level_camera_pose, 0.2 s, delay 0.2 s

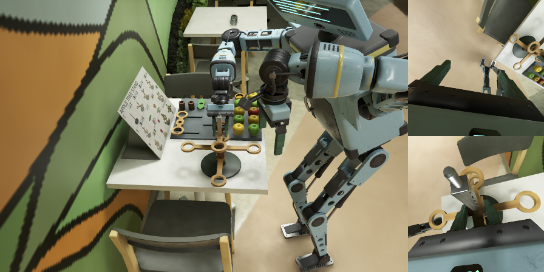R 22 844 1092, -7 74 -67, -99 1 11, 37. L 150 572 718, 0 100 0, -20 0 98, 110. Base. Camera 1749, -3 61 79, 100 5 0
R505711523493574433401501511037 L538643429500600500480500598110 B500500500

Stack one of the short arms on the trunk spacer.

R506714523493574433401501511000
